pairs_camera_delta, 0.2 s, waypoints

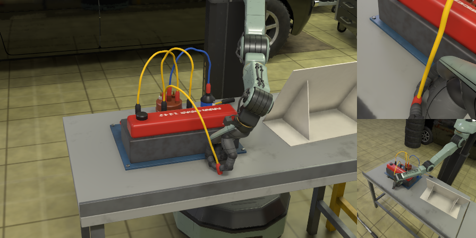R 126 160 1506, -8 99 12, -54 -14 83, 2, tips 22 40 128, 26 68 130, 8 52 79, -13 50 71. Base. Camera 843, 2 -89 -46

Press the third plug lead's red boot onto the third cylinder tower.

position x=+0 y=-9 z=-5 grip=-1 thumb thumb_x=+2 thumb_y=+11 thumb_z=-4 index index_x=+1 index_y=-11 index_z=-6 middle middle_x=+0 middle_y=+0 middle_z=-3 ring ring_x=+0 ring_y=+0 ring_z=-2 | base forward=+0 left=+0 turn_left=+0.0
